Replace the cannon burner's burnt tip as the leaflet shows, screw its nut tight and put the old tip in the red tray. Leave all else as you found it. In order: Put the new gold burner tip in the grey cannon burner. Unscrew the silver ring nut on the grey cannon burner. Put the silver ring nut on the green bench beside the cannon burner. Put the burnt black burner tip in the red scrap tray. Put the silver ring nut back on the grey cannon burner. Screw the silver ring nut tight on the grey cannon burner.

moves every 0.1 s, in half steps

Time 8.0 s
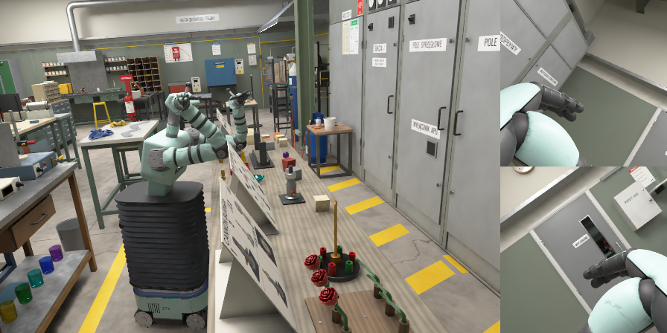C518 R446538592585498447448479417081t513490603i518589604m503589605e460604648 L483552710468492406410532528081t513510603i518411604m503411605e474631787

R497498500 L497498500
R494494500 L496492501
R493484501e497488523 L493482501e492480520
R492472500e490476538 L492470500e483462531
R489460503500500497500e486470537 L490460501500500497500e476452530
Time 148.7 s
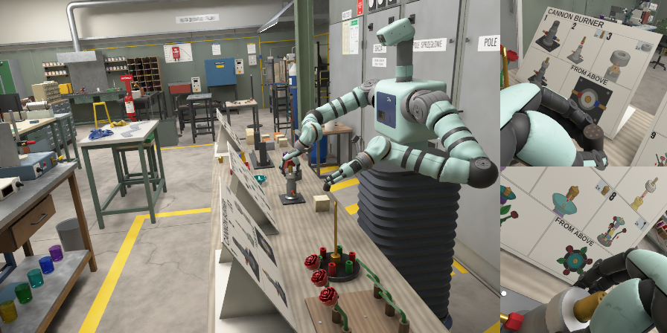C518 R535628614500600499406500534038t513512604i521562605m504563605e574583682 L560609534428558539547500588012t512475604i519451605m505450605e664598498

R507498496501570501500t503517498i498489498m500488497
R507498496500544500500t501506499i499496499m500496499
R506498494501514499500t500499500i500501500m501500500
R506498497501476499500t500498500m500501500
R506498497500440500500t501497500i500501500e497502548
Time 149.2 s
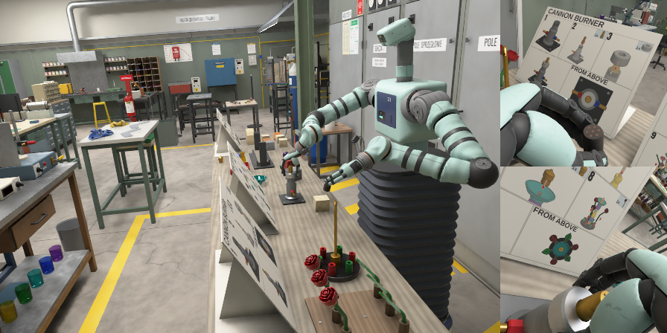C518 R536628614500600500410500545043t513511604i521565606m504567606e574584675 L561609534428558539547500588012t512475604i519451605m505450605e664598498

R506498500499414499500t500497500i500501500m500500499
R506498503499398499500t500495500i500506500m500503499
R506496503499392501500i499508500m501506499
R506496503499392501500i499506499m502506499
R504498504499392499500t500499500i499502500m501503500
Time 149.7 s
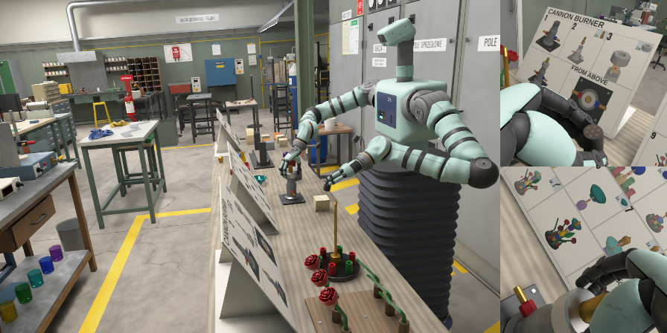C518 R537629613500600501413500450055t513506604i520573605m505574605e575582696 L561609534428558539547500588012t512475604i519451605m505451605e664598498

R501498504499390499500m501500500
R501496504497392500500
R500494506499394499500t500501500m500499500
R499496504499392499500
R500496503497392497500t500504500i500498500m500497500
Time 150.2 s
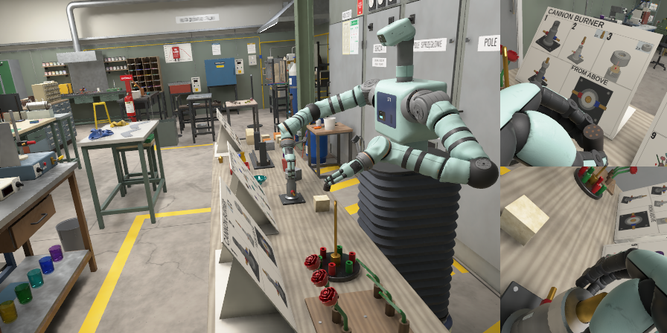C518 R536629614499600501498501400054t513506604i520572606m505573605e575578699 L561609534428558539547500588012t512475604i519451605m505451605e664598498

R503496503497392497500t500506500i500496499m500495500
R504494501499394499500t500506500m500495500
R503496500499410499500t500505500i500495500m500495500
R503496500500430500500t500499500i500495500m500495500
R504494501501460499500t500499500i500495500m500495500
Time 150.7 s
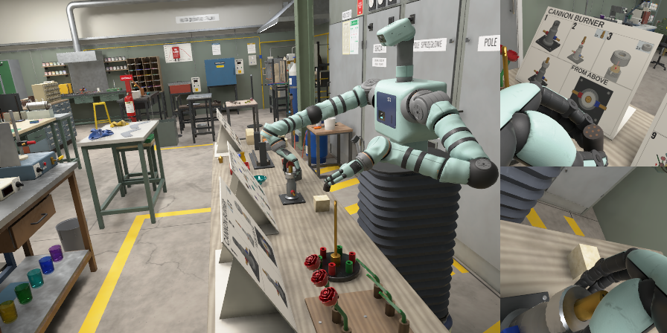C518 R536629614499600499572500431043t513509604i520565605m505565605e572577677 L560609534428558539547500588012t512475604i519451605m505451605e664598498

R506494503501486499500i500495500m500495500
Rt500502500i500500501m500499500
R503498503500504500500t500512499i500497500m500497499
R503498503500528500500t501521497i499493499m500494498
R503496503500556500500t501525496i499490498m500490497
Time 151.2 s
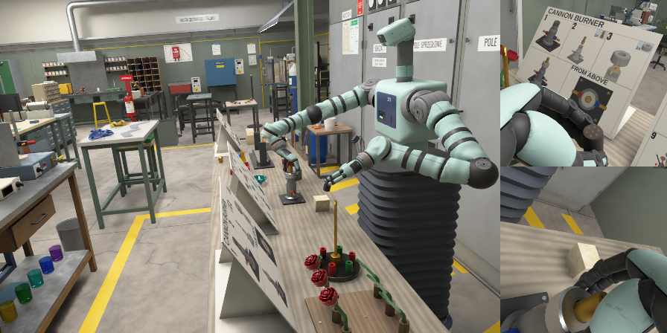C518 R536629614500600500563500422040t512511604i520563605m506564605e572577678 L560609534428558539547500588012t512475604i519451605m505451605e664598498

R504496501500582500500t503524496i499490498
R504496501500600500500t503525495i499488498m499488497e511502593
R504498501500608500500
R503498500499610499500
R504498499497608500500m500487496
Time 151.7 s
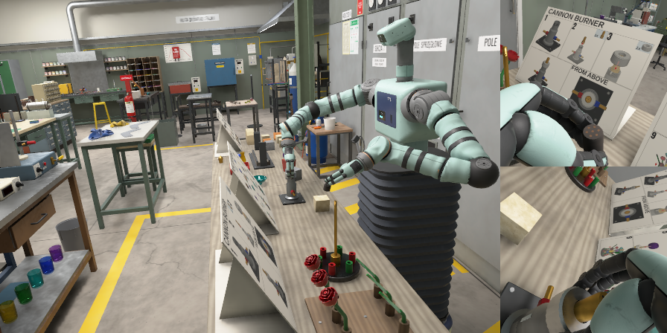C518 R536629614500600501471501404039t511512604i520563606m505564605e574576700 L561609534428558539547500588012t512475604i519451605m505451605e664597498

R506498500497606500500e500492514
R506498500497608500500t506525494
R504498499499610501500
R504498499499610501500
R506498497500608500500
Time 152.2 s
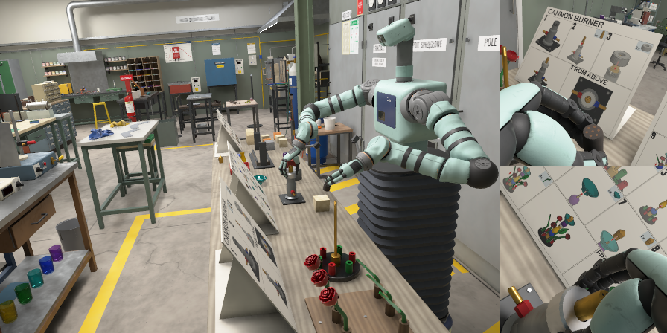C518 R536629614500600499403500476039t512513604i520564606m505565605e573577696 L560609534428558539547500588012t512475604i519451605m505451605e664598498

R504498496500608500500
R503498497501606501500t506523495i498486497
R503498497503592500500e499496414
R504498496503570500500
R504498496501538501500
